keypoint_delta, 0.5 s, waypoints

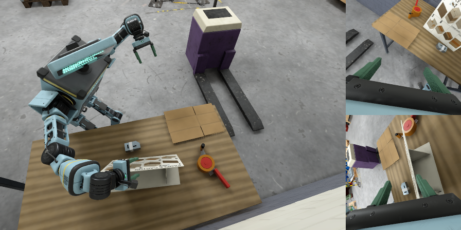R -126 786 208, 42 76 50, 9 51 -85, 64. L -126 761 927, 40 77 -50, -78 0 -63, 110. Base. Camera 1115, 5 84 53, 100 -5 0

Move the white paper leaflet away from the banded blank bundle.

R500499502499502499500501498 L500500501 B496482509
